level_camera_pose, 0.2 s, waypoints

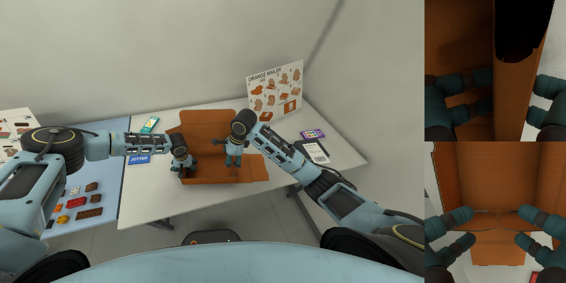R 74 543 309, -12 99 -2, -3 1 100, 44, tips 19 -29 114, 19 31 117, -19 31 116, -19 -31 116. L -131 654 308, 0 100 0, -100 0 -3, 4, tips 19 14 107, 19 -6 106, -19 -6 106, -19 13 106. Base. Head -4 54. Camera 652, 0 81 59, 100 0 0
R518636327488599498497501600044t500500500i500500500m500500500r500500500 L467663327500600500400500497004t500500500i500500500m500500500r500500500 B500500500 E500500

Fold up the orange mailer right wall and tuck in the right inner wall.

R530634326486599498497501600038t500501499i500499499m500500499r500501499 L467662327500600500400500497000t500493495i500510490m500511490r500487490
